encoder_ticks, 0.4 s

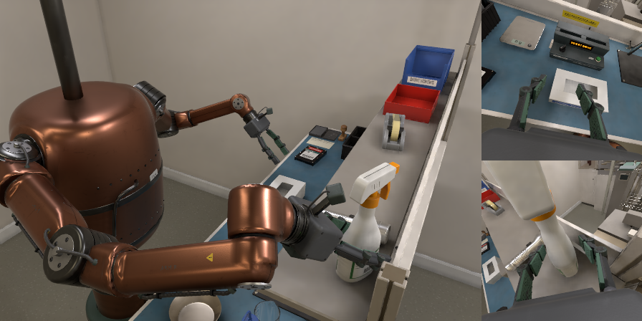R joints 78 35 -27 44 -91 68 -41, 833 -71 1359, 49 68 -55, 81 -58 0, 81. L joints -31 40 49 110 -105 69 -28, 345 618 1057, 71 0 -71, 0 -100 0, 74. Torso joints 532. Camera 917 -644 1864, -44 73 -52, 86 51 -1
2939,2441,1737,2545,1011,2822,1586,81,1690,2505,2611,3302,855,2832,1727,74,532

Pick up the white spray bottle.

2939,2442,1736,2548,1011,2822,1589,37,1691,2505,2610,3302,855,2832,1727,74,532
